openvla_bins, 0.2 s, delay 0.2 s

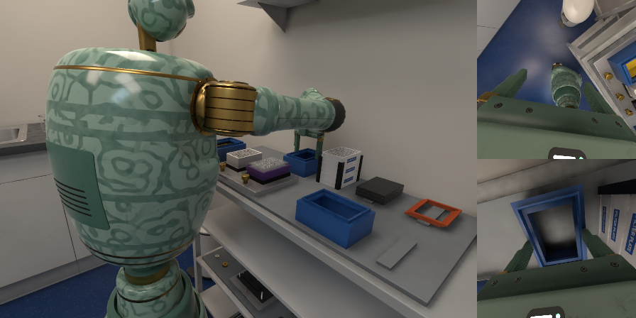R 278 -26 1039, -1 94 33, 61 27 -75, 95. L -350 -193 1097, -1 94 33, 96 10 -25, 110. Base. Camera 400, 1 -94 -33

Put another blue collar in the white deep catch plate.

128 113 123 128 128 128 187 128 128 128 128 128 128 255 128 128 128
